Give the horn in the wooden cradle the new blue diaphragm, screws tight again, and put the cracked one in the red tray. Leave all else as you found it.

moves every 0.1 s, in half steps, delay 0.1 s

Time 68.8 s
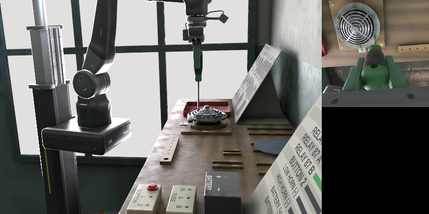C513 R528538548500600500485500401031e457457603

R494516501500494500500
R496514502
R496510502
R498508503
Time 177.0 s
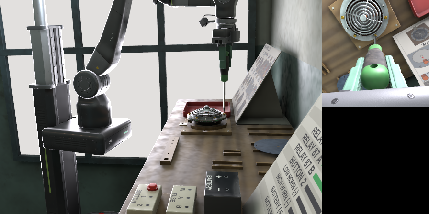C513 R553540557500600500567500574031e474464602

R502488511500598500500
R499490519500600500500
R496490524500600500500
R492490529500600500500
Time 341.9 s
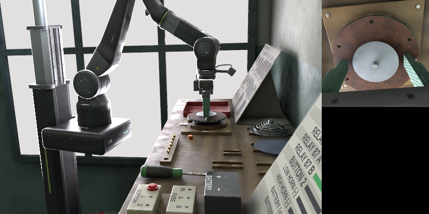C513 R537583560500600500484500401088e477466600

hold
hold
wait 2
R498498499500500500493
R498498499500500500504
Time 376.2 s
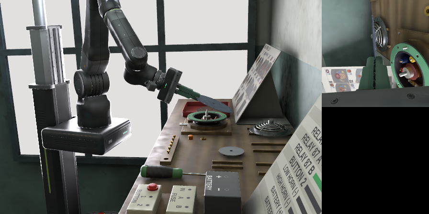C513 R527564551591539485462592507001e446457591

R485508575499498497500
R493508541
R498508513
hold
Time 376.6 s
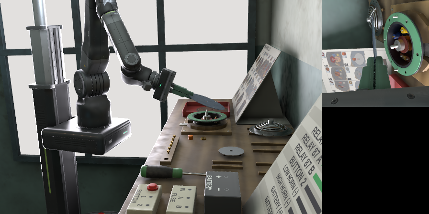C513 R525566561591538485463593506001e445456593

hold
hold
R499518504499498484500
R497534505496496468500
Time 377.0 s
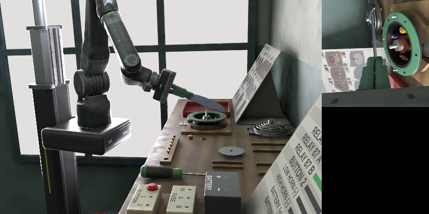C513 R525568562593534486467594505001e448458588

R497540498495498462500
R496536499493500464500
R496530502496500478500
R498524503498500492500
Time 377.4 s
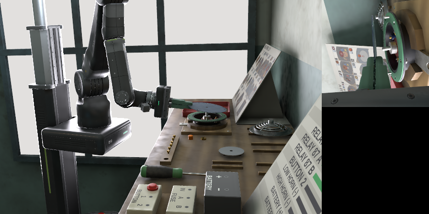C513 R524576561598511486489599502001e461476560

R501520503
R501516503
R501508503
hold
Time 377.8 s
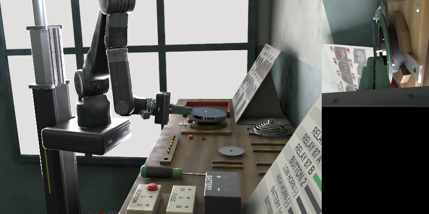C513 R525580562598510486490599502001e464481555

hold
hold
hold
R499500502499500497500
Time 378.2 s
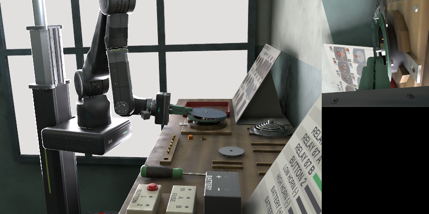C513 R525579562598510486490599502001e464481555

R499502502
R499504502
R498506503
hold
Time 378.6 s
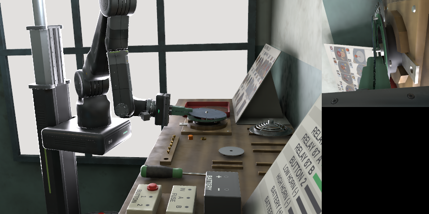C513 R525580561599509485491600501001e465483553

hold
hold
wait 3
R499496504500498500514
R499496504498498499509
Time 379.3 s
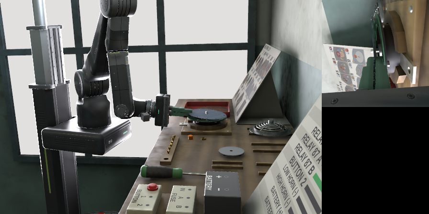C513 R524581562599509485491600502001e465483554

hold
hold
hold
hold
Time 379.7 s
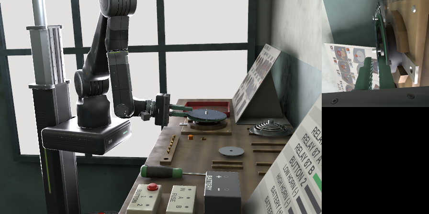C513 R525580562599508486492600501009e465483553

R498502503502500501500
R492502504
R487502505
R481500504
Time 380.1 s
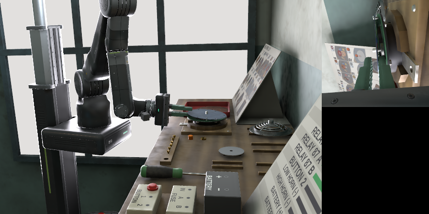C513 R524580562599508486492600501009e464483553

R478500504
R475500505
R475498505
R483498503
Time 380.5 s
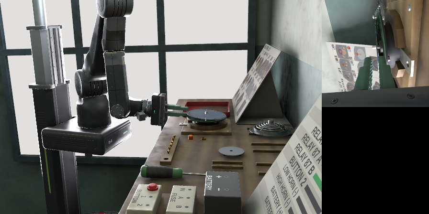C513 R520580563599509486492600501010e461483551

R493498503
hold
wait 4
R500500500
hold
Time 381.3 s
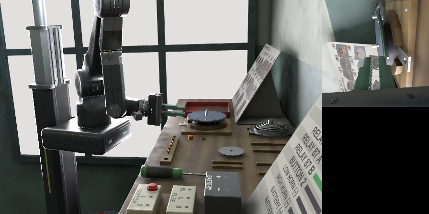C513 R518580563599509486491600502010e460483551

hold
hold
R489480505500492500523
R484462506500480500500
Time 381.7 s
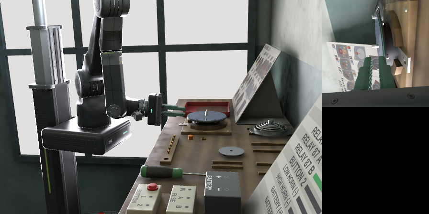C513 R517578563599509488491600502010e458481552

R491458499498456503500
R501462488496434509500
R504470476492424519500
R504478469487422525500
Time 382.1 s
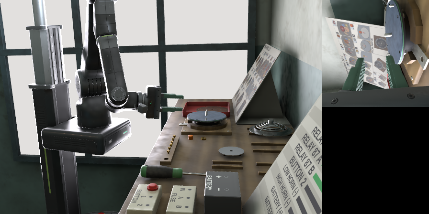C513 R516570560594516531485599493033e451470564

R502486465480426532500
R502496465474430538500
R506504467465434539500
R512514465458440539500
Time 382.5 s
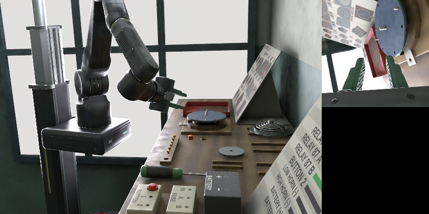C513 R517569551557547567471588463033e458470568

R521522459449448538500
R530528450442454538500
R539532444436460533500
R545534441429466529500
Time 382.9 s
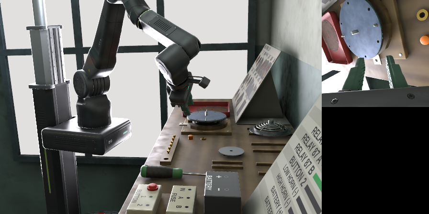C513 R523575540517584552471554421033e470472573

R542534444424472522500
R536536452425476514500
R523542470445484506500
R511546488469492503500
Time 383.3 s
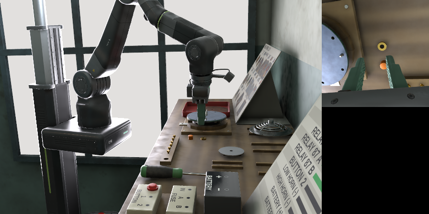C513 R531583529501600506482506402033e478472582

R502538497487496501500
R499522502
hold
hold
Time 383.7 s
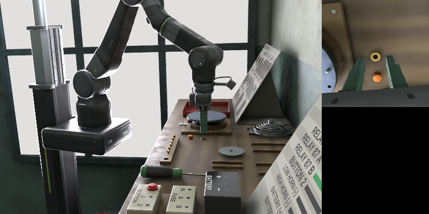C513 R531589529500600500484500401033e480474582

hold
hold
R498514503
R498530503
R499530502
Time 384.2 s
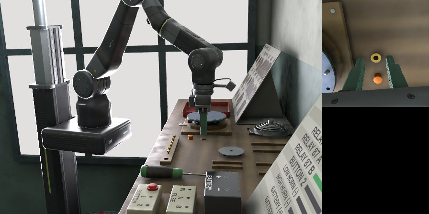C513 R531592529500600500484500401033e482475581

R499518502498500499479
R497508501
hold
hold
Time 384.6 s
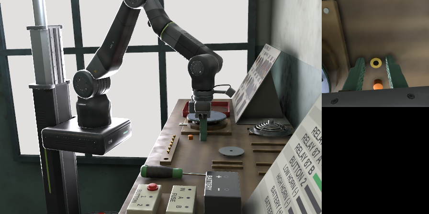C513 R531595529501600500484500401033e483476581

hold
hold
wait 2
R501480503500500500493
R500462507500500500504
